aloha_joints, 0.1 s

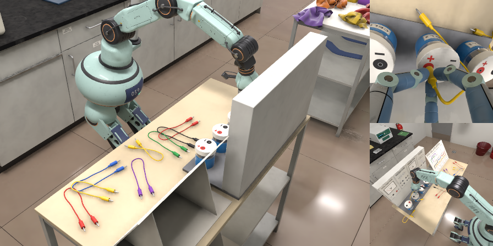R joints 11 42 58 18 67 -83, 637 -57 127, 12 24 -97, 40 88 26, 7, tips 0 -12 144, 10 6 144, -9 5 144. Torso joints 205. Base. Camera 1004 -1303 984, -37 70 -61, 88 48 2
[0.187, 0.730, 1.008, 0.313, 1.172, -1.442, 0.05, 0.000, -0.012, 0.144, 0.010, 0.006, 0.144, -0.009, 0.005, 0.144, 0.205, 0.000, 0.000, 0.000]

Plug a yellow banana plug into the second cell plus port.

[0.187, 0.739, 1.011, 0.316, 1.162, -1.446, 0.03, 0.000, 0.004, 0.135, -0.011, -0.008, 0.129, 0.012, -0.006, 0.130, 0.205, 0.000, 0.000, 0.000]
